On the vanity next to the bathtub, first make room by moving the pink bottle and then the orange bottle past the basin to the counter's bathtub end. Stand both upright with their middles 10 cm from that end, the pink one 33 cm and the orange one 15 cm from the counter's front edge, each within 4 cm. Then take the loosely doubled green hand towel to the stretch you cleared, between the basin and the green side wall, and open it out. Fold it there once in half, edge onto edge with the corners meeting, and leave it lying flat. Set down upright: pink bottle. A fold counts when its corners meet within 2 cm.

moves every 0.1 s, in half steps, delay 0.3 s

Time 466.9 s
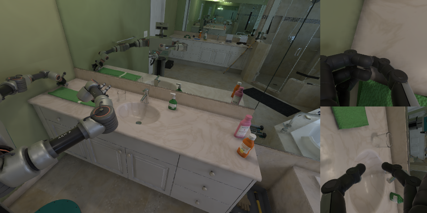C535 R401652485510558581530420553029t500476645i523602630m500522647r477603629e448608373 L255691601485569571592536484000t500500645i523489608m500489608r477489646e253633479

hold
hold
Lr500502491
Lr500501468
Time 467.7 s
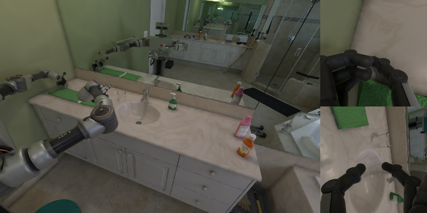C535 R401652485510558581530420553029t500476645i523602630m500522647r477603629e448608373 L255691601485569571592536484000t500500645i523489608m500489608r477493635e253633479

hold
hold
hold
hold
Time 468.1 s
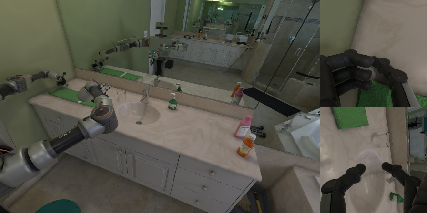C535 R401652485510558581530420553029t500476645i523602630m500522647r477603629e448608373 L255691601485569571592536484000t500500645i523489608m500489608r477490609e253633479

hold
hold
hold
L494502498501492496500
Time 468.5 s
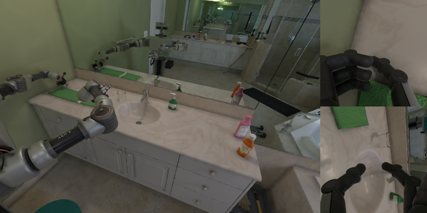C535 R401652485510558581530420553029t500476645i523602630m500522647r477603629e448608373 L255691601485569571592536484000t500500645i523489608m500489608r477489608e253633479

L489504496503486493500
L486504492504478491500
L483504489504472489500
L483506489504476489500
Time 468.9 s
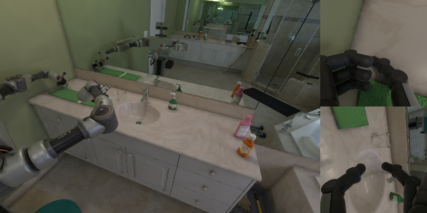C535 R401652485510558581530420553029t500476645i523602630m500522647r477603629e448608373 L254691601484569570593535486000t500500645i523489608m500489608r477489608e253633479

L487510490503482493500
L490514492501488496500
L494514493
L494510493498500499500
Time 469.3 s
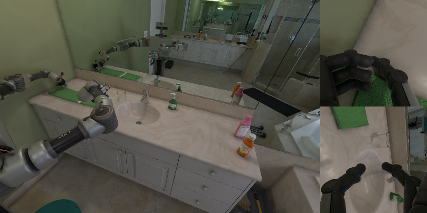C535 R401652485510558581530420553029t500476645i523602630m500522647r477603629e448608373 L250693598477568569596527506000t500500645i523489608m500489608r477489609e251631479

L495504491
L493502491
L493500491
L494500489
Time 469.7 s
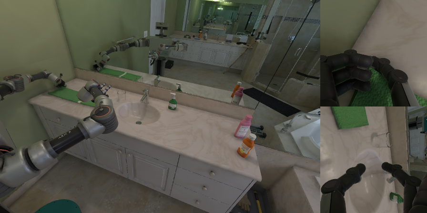C535 R401652485510558581530420553029t500476645i523602630m500522647r477603629e448608373 L249695597475569568596526509000t500500645i523489608m500489608r477489609e249632478

L494500489
L494500493
L498500495
hold
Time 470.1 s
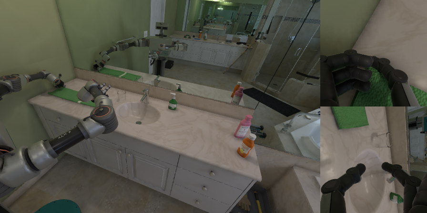C535 R401652485510558581530420553029t500476645i523602630m500522647r477603629e448608373 L248695595475569568596526509000t500500645i523489608m500489608r477489608e245631477

L498500499
hold
hold
hold
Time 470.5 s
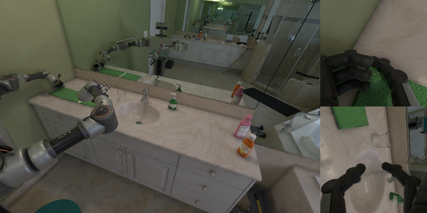C535 R401652485510558581530420553029t500476645i523602630m500522647r477603629e448608373 L247695593475569568596526509000t500500645i523489608m500489608r477489609e243630476

hold
hold
hold
hold
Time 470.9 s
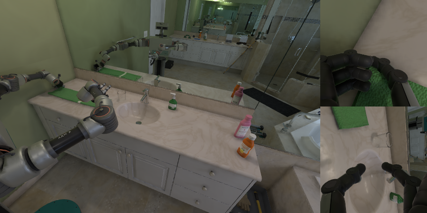C535 R401652485510558581530420553029t500476645i523602630m500522647r477603629e448608373 L247695593475569568596526509000t500500645i523489608m500489608r477489608e243630476

hold
hold
hold
hold
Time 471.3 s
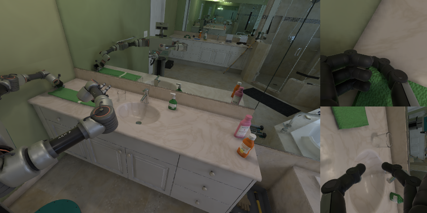C535 R401652485510558581530420553029t500476645i523602630m500522647r477603629e448608373 L247695593475569568596526509000t500500645i523489608m500489608r477489609e243630476

hold
hold
hold
hold
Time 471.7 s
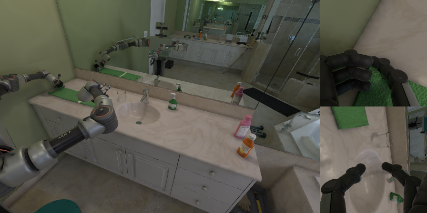C535 R401652485510558581530420553029t500476645i523602630m500522647r477603629e448608373 L247695593475569568596526509000t500500645i523489608m500489608r477489608e243630476

hold
hold
hold
hold
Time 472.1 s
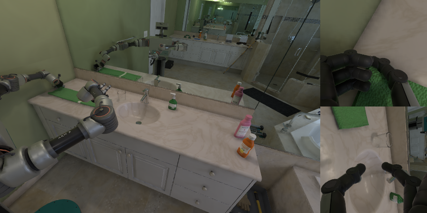C535 R401652485510558581530420553029t500476645i523602630m500522647r477603629e448608373 L247695593475569568596526509000t500500645i523489608m500489608r477489608e243630476

hold
hold
hold
hold
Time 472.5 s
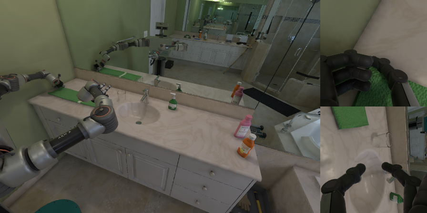C535 R401652485510558581530420553029t500476645i523602630m500522647r477603629e448608373 L247695593475569568596526509000t500500645i523489608m500489608r477489609e243630476

hold
hold
hold
hold
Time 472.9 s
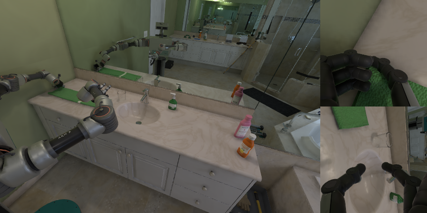C535 R401652485510558581530420553029t500476645i523602630m500522647r477603629e448608373 L247695593475569568596526509000t500500645i523489608m500489608r477489609e243630476

hold
hold
hold
hold
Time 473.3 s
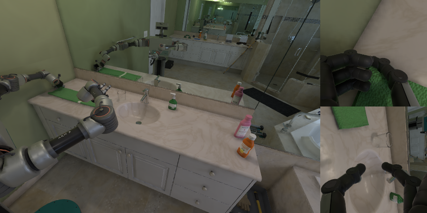C535 R401652485510558581530420553029t500476645i523602630m500522647r477603629e448608373 L247695593475569568596526509000t500500645i523489608m500489608r477489609e243630476

hold
hold
hold
hold
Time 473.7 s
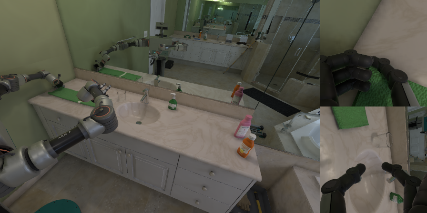C535 R401652485510558581530420553029t500476645i523602630m500522647r477603629e448608373 L247695593475569568596526509000t500500645i523489608m500489608r477489609e243630476

hold
hold
hold
hold
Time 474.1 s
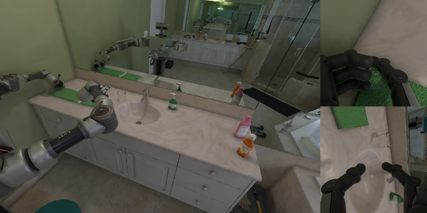C535 R401652485510558581530420553029t500476645i523602630m500522647r477603629e448608373 L247695593475569568596526509000t500500645i523489608m500489608r477489608e243630476

hold
hold
hold
hold
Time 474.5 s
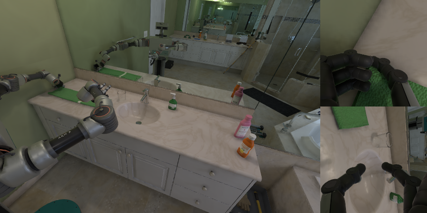C535 R401652485510558581530420553029t500476645i523602630m500522647r477603629e448608373 L247695593475569568596526509000t500500645i523489608m500489608r477489608e243630476

hold
hold
hold
hold
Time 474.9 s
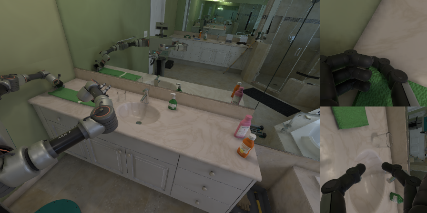C535 R401652485510558581530420553029t500476645i523602630m500522647r477603629e448608373 L247695593475569568596526509000t500500645i523489608m500489608r477489608e243630476

hold
hold
hold
hold
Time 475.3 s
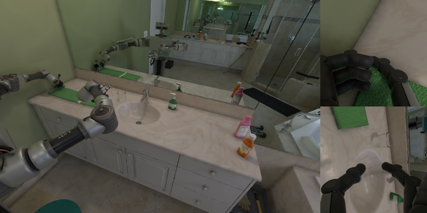C535 R401652485510558581530420553029t500476645i523602630m500522647r477603629e448608373 L247695593475569568596526509000t500500645i523489608m500489608r477489609e243630476

hold
hold
hold
hold
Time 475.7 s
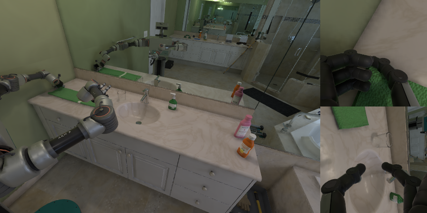C535 R401652485510558581530420553029t500476645i523602630m500522647r477603629e448608373 L247695593475569568596526509000t500500645i523489608m500489608r477489608e243630476

hold
hold
hold
hold
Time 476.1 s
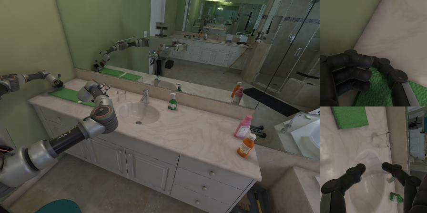C535 R401652485510558581530420553029t500476645i523602630m500522647r477603629e448608373 L247695593475569568596526509000t500500645i523489608m500489608r477489609e243630476

hold
hold
hold
hold
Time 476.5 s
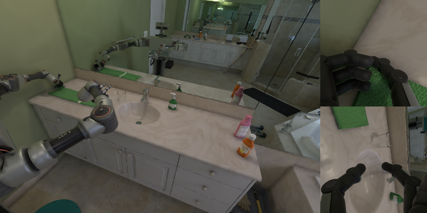C535 R401652485510558581530420553029t500476645i523602630m500522647r477603629e448608373 L247695593475569568596526509000t500500645i523489608m500489608r477489608e243630476

hold
hold
hold
hold
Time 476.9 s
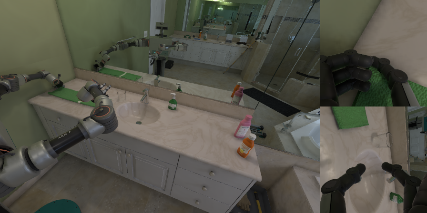C535 R401652485510558581530420553029t500476645i523602630m500522647r477603629e448608373 L247695593475569568596526509000t500500645i523489608m500489608r477489609e243630476

hold
hold
hold
hold
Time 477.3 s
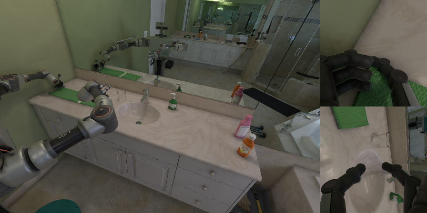C535 R401652485510558581530420553029t500476645i523602630m500522647r477603629e448608373 L247695593475569568596526509000t500500645i523489608m500489608r477489609e243630476

hold
hold
hold
hold
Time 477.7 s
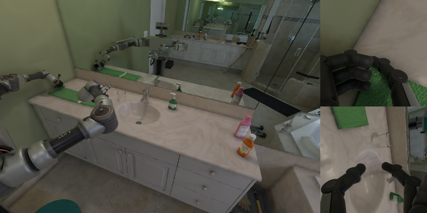C535 R401652485510558581530420553029t500476645i523602630m500522647r477603629e448608373 L247695593475569568596526509000t500500645i523489608m500489608r477489608e243630476

hold
L501500503
L502496507
L503492510502500501500
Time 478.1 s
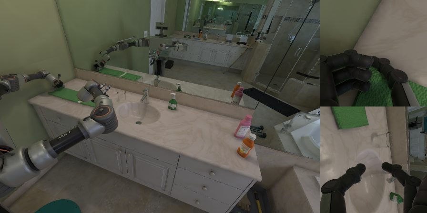C535 R401652485510558581530420553029t500476645i523602630m500522647r477603629e448608373 L247695593475569568596526509000t500500645i523489608m500489608r477489608e243630476

L505488510
L506474507
L508458501
L511448494500502500500
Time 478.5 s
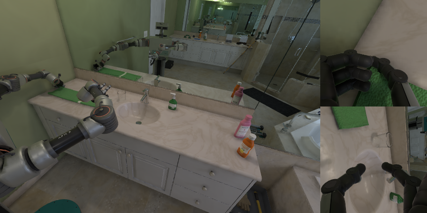C535 R401652485510558581530420553029t500476645i523602630m500522647r477603629e448608373 L247694595475568569596526509000t500500645i523489608m500489608r477489609e245630477

L516444482499506502500
L525442463499514504500
L535440445498520506500
L538440436496522505500
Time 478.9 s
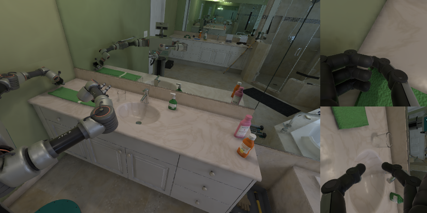C535 R401652485510558581530420553029t500476645i523602630m500522647r477603629e448608373 L249686595476568569596526508000t500500645i523489608m500489608r477489608e243627477

L541440434496524505500
L540440436496524505500
L540440436495524507500
L541440434495526507500
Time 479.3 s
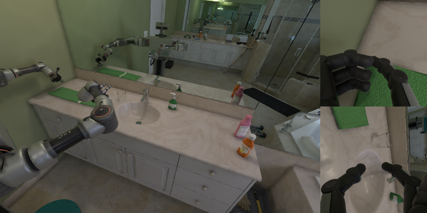C535 R401652485510557581530420553029t500476645i523602630m500522647r477603629e448608373 L256673584482568571595530495000t500500645i523489608m500489608r477489608e229620469

L540442436496524505500
L497502501500500500500
hold
R497500501
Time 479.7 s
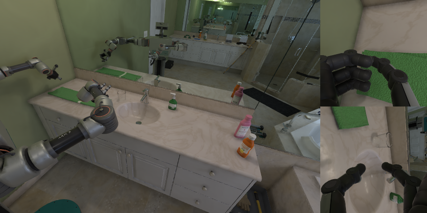C535 R401652485510557581530420553029t500476645i523602630m500522647r477603629e448608373 L266659570492569572591534477000t500500645i523489608m500489608r477489608e219618462

hold
hold
hold
hold
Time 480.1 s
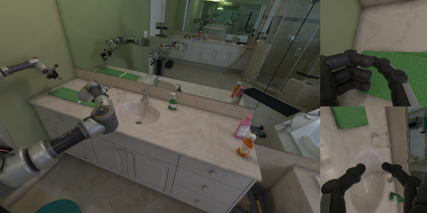C535 R401652485510558581530420553029t500476645i523602630m500522647r477603629e448608373 L265660570492569572591534477000t500500645i523489608m500489608r477489608e219618462

hold
hold
hold
hold
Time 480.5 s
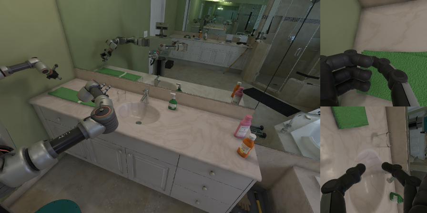C535 R401652485510558581530420553029t500476645i523602630m500522647r477603629e448608373 L265659570492569572591534477000t500500645i523489608m500489608r477489608e219618462

hold
hold
hold
hold
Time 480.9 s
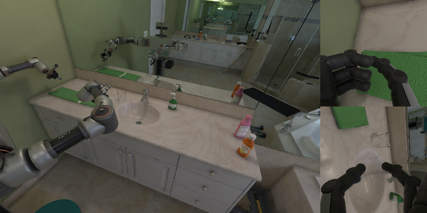C535 R401652485510558581530420553029t500476645i523602630m500522647r477603629e448608373 L265659570492569572591534477000t500500645i523489608m500489608r477489608e219618462

hold
hold
hold
hold
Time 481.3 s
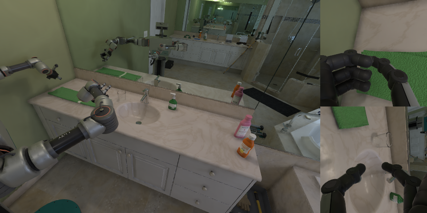C535 R401652485510558581530420553029t500476645i523602630m500522647r477603629e448608373 L265659570492569572591534477000t500500645i523489608m500489608r477489608e219618462

hold
hold
hold
hold
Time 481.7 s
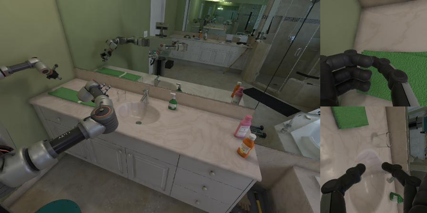C535 R401652485510558581530420553029t500476645i523602630m500522647r477603629e448608373 L265659570492569572591534477000t500500645i523489608m500489608r477489608e219618462

hold
hold
hold
hold
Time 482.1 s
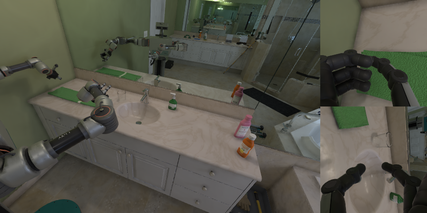C535 R401652485510558581530420553029t500476645i523602630m500522647r477603629e448608373 L265659570492569572591534477000t500500645i523489608m500489608r477489608e219618462

hold
hold
hold
hold
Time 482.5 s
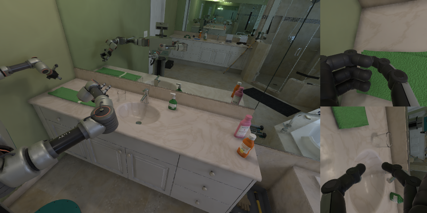C535 R401652485510558581530420553029t500476645i523602630m500522647r477603629e448608373 L265659570492569572591534477000t500500645i523489608m500489608r477489608e219618462

hold
hold
hold
hold
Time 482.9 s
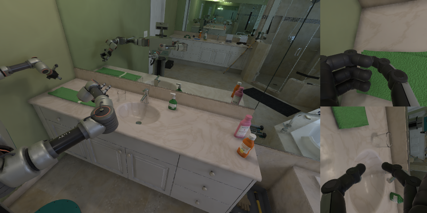C535 R401652485510558581530420553029t500476645i523602630m500522647r477603629e448608373 L265659570492569572591534477000t500500645i523489608m500489608r477489608e219618462

hold
hold
B501498500
B504488500
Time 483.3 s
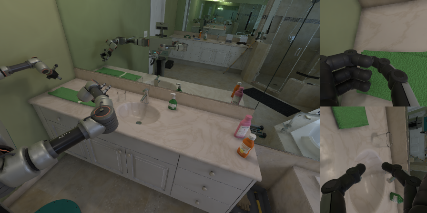C535 R401652485510558581530420553029t500476645i523602630m500522647r477603629e448608373 L265659570492569572591534477000t500500645i523489608m500489608r477489608e219618462

B509474500
B514462499
B515458499
B513463500
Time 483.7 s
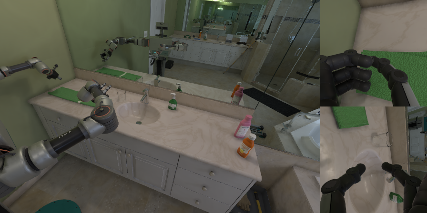C535 R402652485510558581529420553029t500476645i523602630m500522647r477603629e449608373 L266660570493569572591534477000t500500645i523489608m500489608r477489608e221618462

B508476500
L486506503
hold
hold
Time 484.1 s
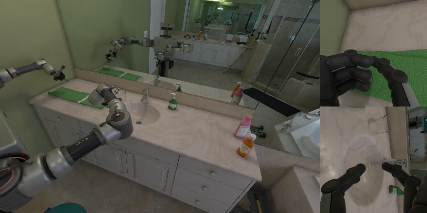C535 R422652478510557581530421553029t500476645i523602630m500522647r477603629e467608367 L286659563492569572591535477000t500500645i523489608m500489608r477489608e238618456

hold
hold
hold
hold
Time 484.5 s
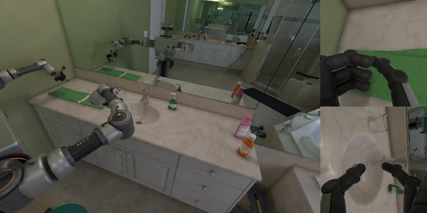C535 R421652478510558581529420553029t500476645i523602630m500522647r477603629e468608366 L285660563493569572591534477000t500500645i523489608m500489608r477489608e239618455

hold
hold
hold
hold
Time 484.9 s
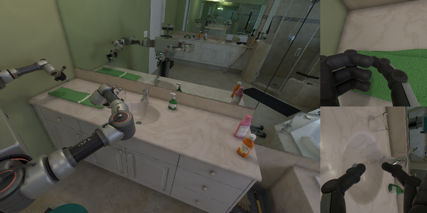C535 R422652478510557581530420553029t500476645i523602630m500522647r477603629e469608366 L287660563492569572591534477000t500500645i523489608m500489608r477489608e240618455

hold
hold
hold
hold
